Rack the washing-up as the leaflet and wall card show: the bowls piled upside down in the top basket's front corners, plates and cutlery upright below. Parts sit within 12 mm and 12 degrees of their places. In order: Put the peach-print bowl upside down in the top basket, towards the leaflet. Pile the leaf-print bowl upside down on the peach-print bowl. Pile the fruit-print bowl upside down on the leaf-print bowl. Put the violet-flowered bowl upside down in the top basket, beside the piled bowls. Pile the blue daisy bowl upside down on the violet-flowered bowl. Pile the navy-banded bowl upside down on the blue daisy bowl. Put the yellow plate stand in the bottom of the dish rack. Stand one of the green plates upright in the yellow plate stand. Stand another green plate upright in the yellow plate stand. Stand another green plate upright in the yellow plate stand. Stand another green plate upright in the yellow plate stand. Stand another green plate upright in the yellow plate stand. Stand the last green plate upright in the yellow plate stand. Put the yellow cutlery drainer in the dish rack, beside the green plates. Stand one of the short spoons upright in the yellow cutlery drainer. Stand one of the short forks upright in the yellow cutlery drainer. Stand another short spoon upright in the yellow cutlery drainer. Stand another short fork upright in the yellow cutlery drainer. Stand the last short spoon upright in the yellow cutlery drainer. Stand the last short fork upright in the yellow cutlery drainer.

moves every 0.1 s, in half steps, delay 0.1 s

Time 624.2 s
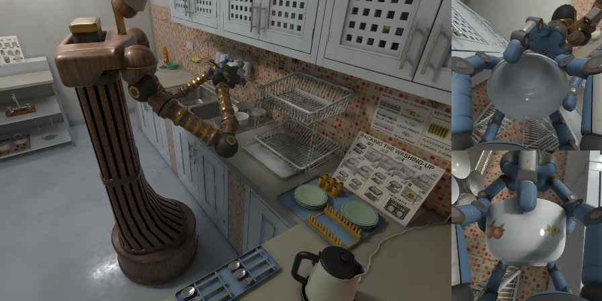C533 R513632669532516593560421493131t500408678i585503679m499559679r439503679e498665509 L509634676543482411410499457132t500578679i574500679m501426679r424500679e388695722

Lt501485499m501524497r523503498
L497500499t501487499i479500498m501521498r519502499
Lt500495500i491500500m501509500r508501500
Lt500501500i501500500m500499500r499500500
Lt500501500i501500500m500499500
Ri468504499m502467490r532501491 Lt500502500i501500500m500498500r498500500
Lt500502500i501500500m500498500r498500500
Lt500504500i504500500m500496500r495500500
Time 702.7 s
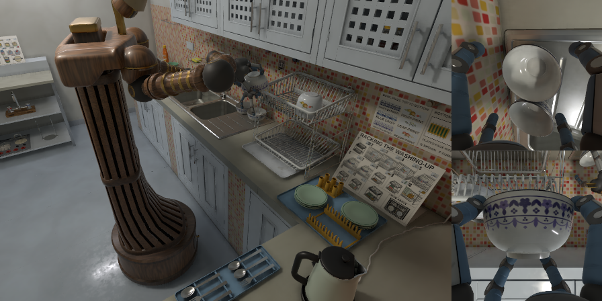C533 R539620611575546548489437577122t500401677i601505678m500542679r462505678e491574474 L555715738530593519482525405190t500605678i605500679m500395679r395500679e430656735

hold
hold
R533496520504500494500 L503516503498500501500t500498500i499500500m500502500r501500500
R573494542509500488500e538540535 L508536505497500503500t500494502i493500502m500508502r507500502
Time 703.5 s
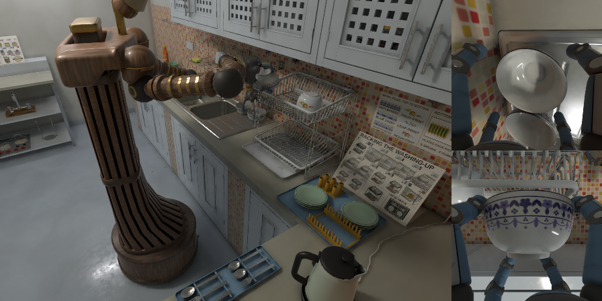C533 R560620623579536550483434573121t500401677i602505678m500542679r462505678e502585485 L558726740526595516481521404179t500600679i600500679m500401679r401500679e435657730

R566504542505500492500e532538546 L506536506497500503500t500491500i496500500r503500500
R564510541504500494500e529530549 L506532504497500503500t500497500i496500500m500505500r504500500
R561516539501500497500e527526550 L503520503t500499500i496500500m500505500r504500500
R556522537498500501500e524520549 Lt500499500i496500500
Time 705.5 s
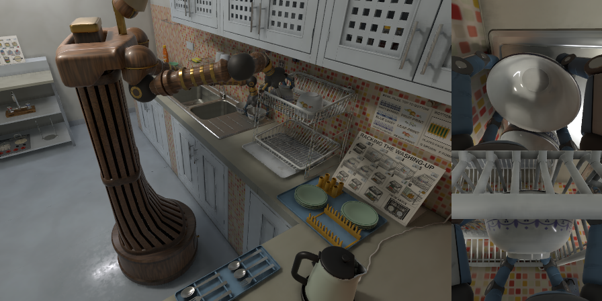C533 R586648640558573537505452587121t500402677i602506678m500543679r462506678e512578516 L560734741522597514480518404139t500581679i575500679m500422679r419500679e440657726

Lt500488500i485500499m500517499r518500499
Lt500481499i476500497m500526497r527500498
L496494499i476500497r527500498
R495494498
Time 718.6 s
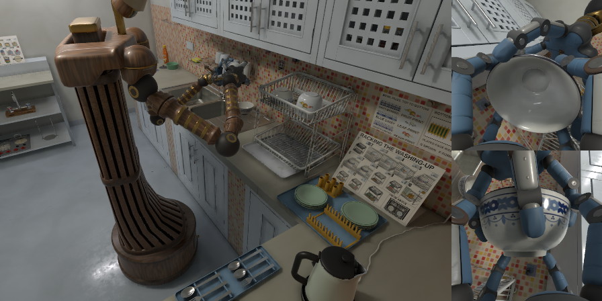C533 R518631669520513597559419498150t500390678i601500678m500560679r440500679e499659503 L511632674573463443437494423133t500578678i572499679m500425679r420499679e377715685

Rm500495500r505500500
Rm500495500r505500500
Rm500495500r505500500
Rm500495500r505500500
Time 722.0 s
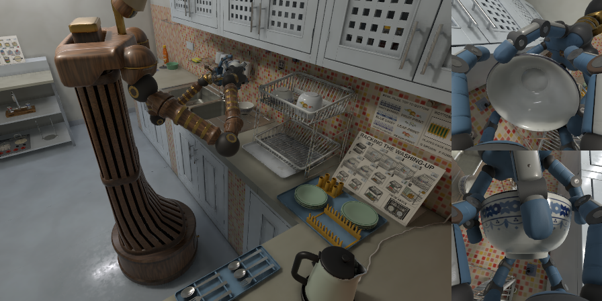C533 R518631669520513597559419499123t500398677i599503679m499541679r460503679e499659504 L511632675573463443437494423178t500599679i598500679m500402679r399500679e377715686

Lt500501500r502500500
Lt500499500
hold
hold
Ri465498503m503468485
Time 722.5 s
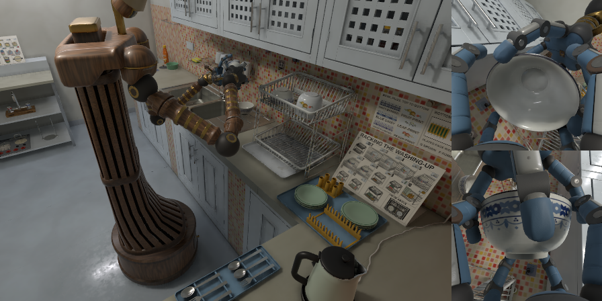C533 R518631669520513597559419499123t500398677i599503679m499541679r460503679e499659504 L511632674573463443437494423180t500600679i600500679m500400679r401500679e377715686

R497496499 L497498497
hold
R497496497
R499490468494502494500 L476512515503500501500
R504480428486506484500 L449532540503500503500
R508474416479506478500e504416424 L455542546506498511500
R517474430478506476500e510400435 L488546536512496521500
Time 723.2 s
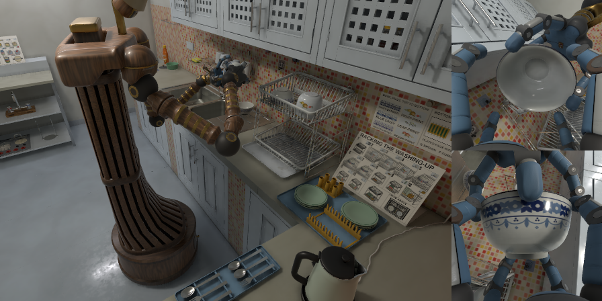C533 R519629659524518595552415503123t500398677i599503679m499541679r460503679e499649492 L505637680574465443437494422180t500600679i600500679m500400679r401500679e375717678

R529476451478506474500t500533504i465499503r529496487e513402455 L516550532515494531500
R535480466475506473500 L533552533517494534500
R534480471475506473500m504468485 L535552532517494534500
R533478467477506472500 L532552531519492534500e495466587
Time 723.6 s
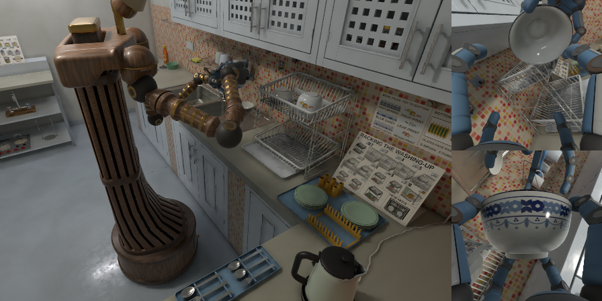C533 R526625648533529590534407517123t500398677i599503679m499541679r460504679e501629484 L510649687582489444443489419180t500600679i600500679m500400679r401500679e373713693

R529476462477506472500 L529552528519492534500e498462584
R527478456477506472500 L528550524519492534500e506460581
R525480457475508473500 L527552522519492534500e513460576
R525482459476508475500 L528554524517492534500e518456574
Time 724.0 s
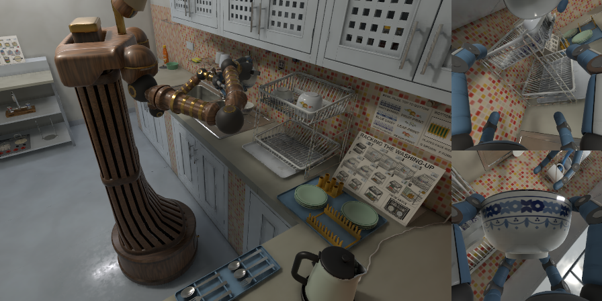C533 R534621639544536582515407533123t500398677i599503679m500541679r460504679e500611478 L518662693584518449450487414180t500600679i600500679m500400679r401500679e374705710

R520486461476508475500i466500503m504468484 L529554528517492534500e526454571
R517490460476510475500 L527554528519492534500e533452567
R511494455474510475500 L528552530520490533500e538448563
R504494454474510475500 L527548533520490533500e543444561
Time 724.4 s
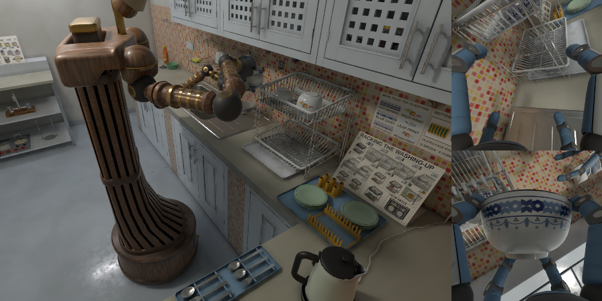C533 R539619630557540572499413550123t500398677i600503679m500541679r460504679e498597475 L524676700578546457459487410180t500600679i600500679m500400679r401500679e380694724

R502496452475512477500 L524544532520492531500e548442557
R501500449473512478500 L524542532520492531500
R498504448473512478500 L522540537520492533500
R495506446475512477500e487452500 L518540543522492532500t500501500i501500500m500499500r499500500
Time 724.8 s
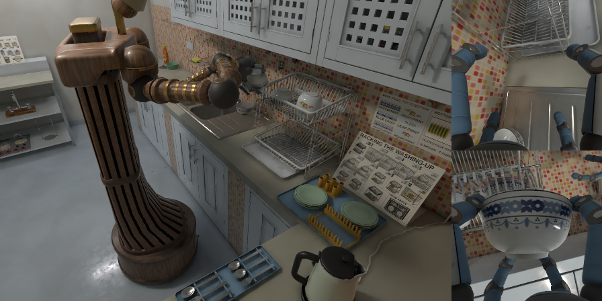C533 R541619618570542558489427567123t500398677i600503678m500541679r460504678e494585473 L530687708566569470467491406180t500600679i600500679m500400679r401500679e391682736

R497504463482510485500 L516538545522490530500
R496500484 L517534547521490529500r498500500
L518532551524492530500t500501500m500499500
L519528553525492529500e567432520
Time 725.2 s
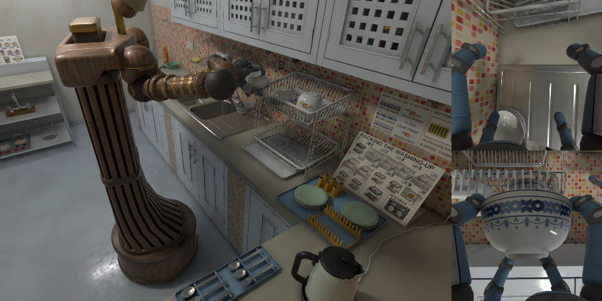C533 R541620612577541550486435575123t500398677i600503678m500541679r460504678e493581474 L534697720549586487474500403182t500601679i601500679m500399679r399500679e403669742

L513526555525492529500t500501500i501500500m500499500r499500500e565434515
Rt500533504i466501503m504468484 L509526559525492529500e563442505
L508524563525492527500t500501500i502500500m500499500r499500500e565446498
L509520565527492526500i501500500e567446492
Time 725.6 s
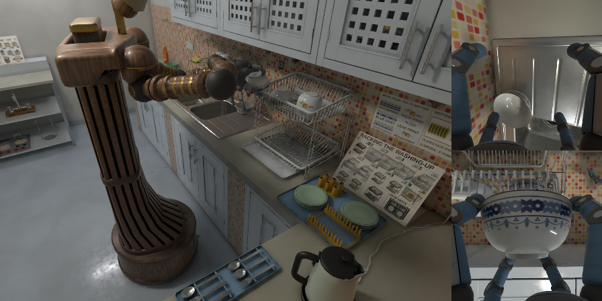C533 R541620612577541549487435575123t500399677i600504678m500541679r460504678e493580474 L537704733529596506478513403184t500602679i602500679m500398679r398500679e417656744

R497498499 L509520565527492526500t500501500i501500500m500498500r499500500e569450485
L506520564527492526500m500499500e571454478
L505522566527492528500t500501500i501500500m500499500r499500500e572458470
L508524567527492526500e581462460
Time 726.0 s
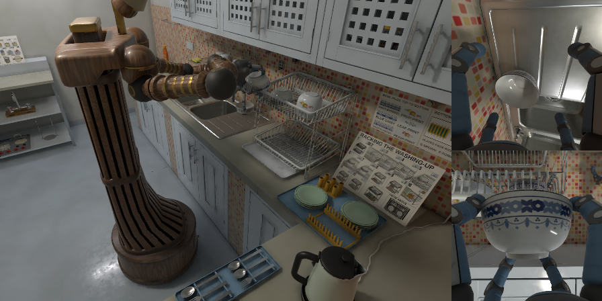C533 R541620612577541549487435575123t500399677i600504678m500541679r460504678e493580474 L538709749507596526480527406187t500603679i603500679m500397679r397500679e431645740

L509524565527492526500t500502500i501500500m500499500r499500500
L507522561527494526500t500501500i501500500
L504512541519496518500
L498504513
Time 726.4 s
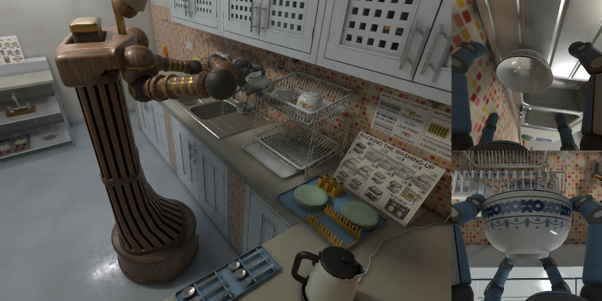C533 R541620612577541549487435575123t500399677i600504678m500541679r461504678e493580474 L540714764486589543478540411190t500605679i605500679m500395679r396500679e446639729

Rt500533504i466502503m504467483r528495488
hold
R496496499499500498500
hold
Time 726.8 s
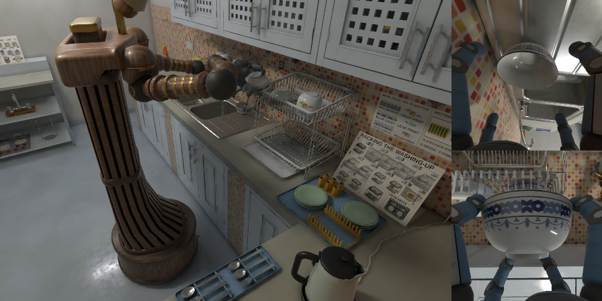C533 R540620612577541550486435575123t500399677i600504678m500542679r461505679e493580474 L540714765485588545478541412190t500605679i605500679m500395679r395500679e446640729

hold
hold
L498498501
hold
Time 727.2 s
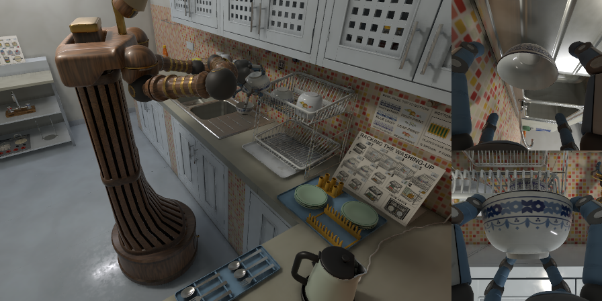C533 R541620612577541549486435575123t500399677i600504678m500542679r461505679e493580474 L540714765485588545478541412190t500605679i605500679m500395679r395500679e446640729

L497498499
hold
R506498506502500499500 L496504501t500496500i496500500m500504500r504500500
R537498527504500494500 L493524511496500499500t500496501i494500501m500505501r506500501
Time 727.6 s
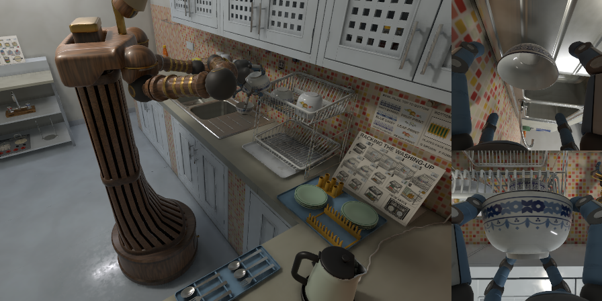C533 R542620612577540550486435575123t500399677i600504678m500542679r461505679e493581474 L540715765485588545478541412188t500604679i604500679m500396679r396500679e446640729

R564498543508500487500e538542539 L492542520493502498500t500499500i499500500m500500499r501500500
R577496549508500487500e538544539 L492548524492502496500t500497500i496500500m500503500r504500500
R575490547508500487500e535542543 L491546522492500496500t500493500i495500500m500507500r504500500
R570490545507500489500t501533503i467502503m504466483r527494488e532538542 L489546521492502496500t500490500i495500500m500505500
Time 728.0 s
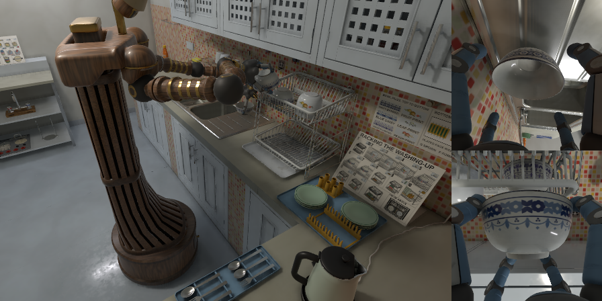C533 R558619623580530551480432571123t500399677i600504678m501542679r461505679e501589482 L539726770486591540478536409178t500599679i598500679m500401679r402500679e446644728

R564494541505500492500e529530545 L486546520492502496500t500491500i493500500m500507500r507500500
R557502541e528522547 L484544521492500496500t500493500i495500500r505500500
R551506541e526516548 L489536517492502496500t500502500i495500500m500504500r505500500
R547512536499500503500e522508543 L495518508t500502500i495500500m500504500r505500500
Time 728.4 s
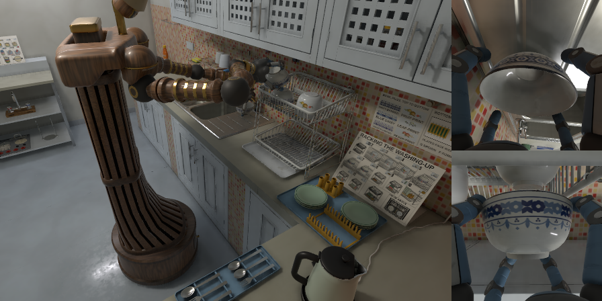C533 R572620632581527552478432570123t500400677i600505678m501542679r461505679e507594492 L537736775488593534478531407163t500590679i592500679m500407679r408500679e445647727

R544516529496500508500t501533503i466502503e518496544 Lt500501500i495500500m500505500r505500500
R540520522494500513500 Lt500498500i495500500r505500500
R531524521491500516500 Lt500497500i495500500m500505500r505500500
R523528517490500519500 L497498499t500496500i495500500m500505500r505500500
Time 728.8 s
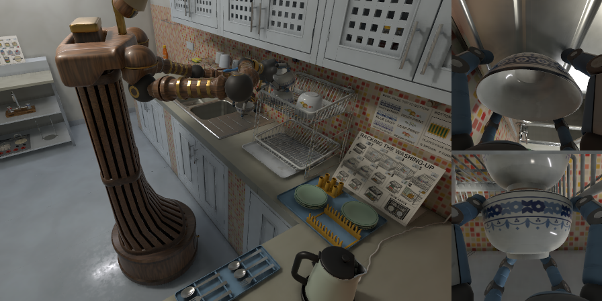C533 R582626638578536550484433573123t500400677i600505678m500542679r461505679e510591500 L537736775489594533477530407158t500590679i586500679m500412679r413500679e445647727

R517530513488500519500 Li495500500m500505500r505500500
R513532508487500522500e505462538 L496496499t500496500i495500500m500505500r505500500
R508530505487500524500 Lt500496500i495500500m500505500r505500500
R503528501487498522500 Lt500496500i495500500m500505500r505500500
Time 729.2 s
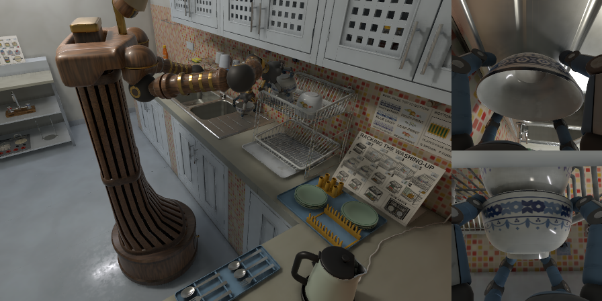C533 R585634641571553546495439579123t500400677i600505678m500542679r461505679e511584507 L537736775489594534478531407147t500585679i581500679m500418679r419500679e445647727

R499528498488498519500t501532503i467503503r526494488 Lt500496500i495500500m500505500r505500500
R497526499490500514500 Lt500496500i495500500m500505500r505500500
R497526497e507506519 L496498495t500496500i495500500m500505500r505500500
R497526492503500497500t501532503i466502502e506524498 Lt500496500i495500500m500505500r505500500
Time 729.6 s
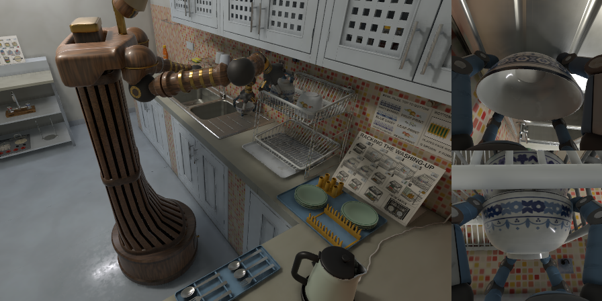C533 R585641641565563543500444583123t500400677i600505678m500542679r461505679e512581511 L537736775489593534478531408137t500580679i576500679m500424679r424500679e444647727

R494522494507500491500e505534492 L497496497t500496500i500501500m500505500r500501500
R496510495 Lt500498500i497500500m500503500r503500500
R497502497 Lt500492500i487500499m500512499r513500499
Rt501532503i467501503 Lt500486500i477500498m500521498r523500498
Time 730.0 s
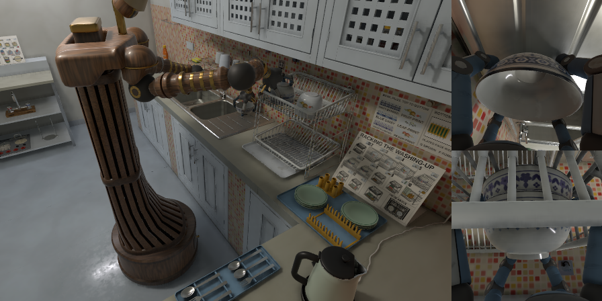C533 R585644640567559544498442581123t500400677i600506678m500542679r461505679e512585509 L537736775489593534478531408134t500579679i575500679m500426679r425500679e444647727

Lt500483499i474500497m500525497r525500497
Lm500523497
Lt500484499
L497492497i475501497r524501497
L496490495m500523497
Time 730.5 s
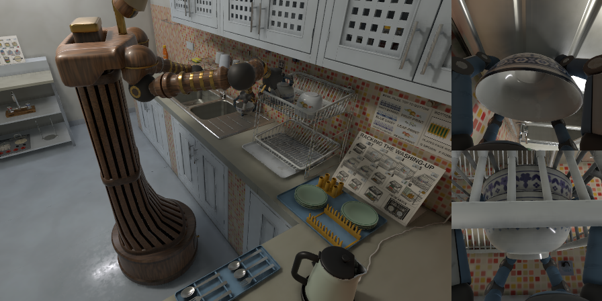C533 R585644640567559544498442581123t500400677i600506678m500542679r461505679e512585509 L537736775489593534478531408131t500577679i574499679m500427679r427499679e444647727

hold
hold
Rt501532503m505465482r525494489
hold
R497498499t501518504i480500503m503478491r516497494 L498484494
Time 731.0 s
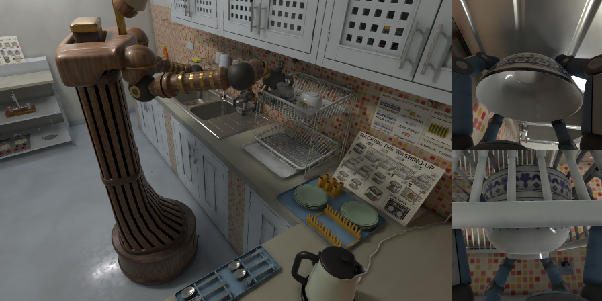C533 R585644640567559544498442581123t500400677i600506678m500542679r461505679e512585509 L537736775489593534478531408131t500577679i574499679m500427679r427499679e444647728

Rt500503501i497500501m501496499r503499499 L500456483505498502500
R496498499t500499500i501500500m500501500r499500500 L503430473510498503500
Rt500499500i501500500m500502500r498500500 L506424470510500503500e513468502
R496496499t500499500i501501501m500502500r498500500 L506428475508500504500e522466496
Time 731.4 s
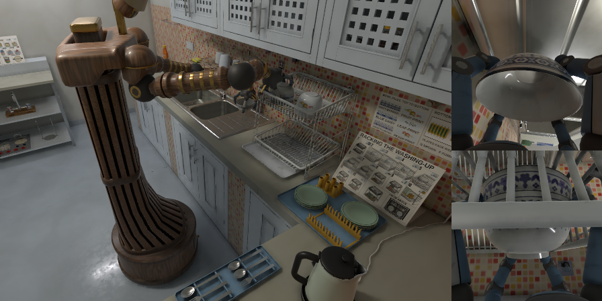C533 R585645640567559544498442581128t500397677i603505677m500544679r459505679e512585509 L538724771487591539478536409131t500577679i573499679m500427679r427500679e443643730

R496494499t500499500i501501501m500502500r498500500 L506430476508498504500e528468490
R495486498500500500500i505499501m500510500r490498500 L508438469507498502500
R492472495497500503500t500499501i507496500m500520499r479497499 L508450459503500497500
R487456492t500497502i505495501m500529500r470496500 L508472446498502488500
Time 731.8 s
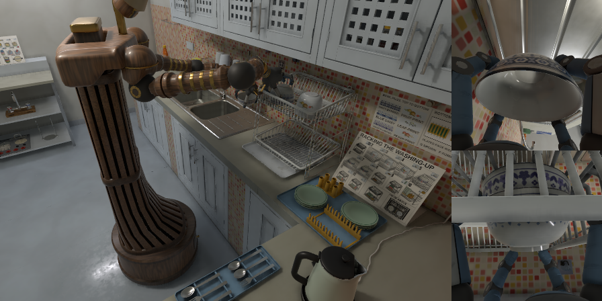C533 R584642640567560544498442582138t500394676i609504678m500553679r450504679e511583509 L540711764487589543478540411130t500577679i573499679m500427679r427500679e444639732

R479446489499500498500t500494502m500535500r465497500e490466495 L508502429491506480500
R472444482502500495500t500496502i499498501m500537500r463498500e486470486 L510526416484508474500e462544512
R466446476504500492500t500498501m500537499r466499500e486480473 L510534411482508468500e457554511
R462456471505500490500t500499500i499499500r472499499e486488467 L511534413481508466500e454560508
